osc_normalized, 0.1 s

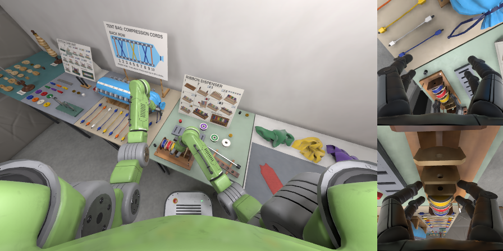R 419 78 64, 15 35 -92, -92 38 -1, 68, tips 18 -42 146, 18 42 146, -18 41 146, -18 -42 146. L 585 244 169, 7 5 -100, 60 -80 0, 110, tips 18 63 147, 18 -63 147, -18 -62 147, -18 63 147. Base. Head 0 57. Camera 103 1 823, 54 0 -84, 0 -100 0

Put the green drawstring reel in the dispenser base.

[-0.002, 0.005, 0.054, 0.000, 0.000, 0.000, -0.07, 0.000, 0.000, 0.000, 0.000, 0.000, 0.000, 0.000, 0.000, 0.000, 0.000, 0.000, 0.000, 0.000, 0.000, 0.000, 0.000, 0.000, 0.000, -0.75, 0.000, 0.000, 0.000, 0.000, 0.000, 0.000, 0.000, 0.000, 0.000, 0.000, 0.000, 0.000, 0.000, 0.000, 0.000, 0.000, 0.000]
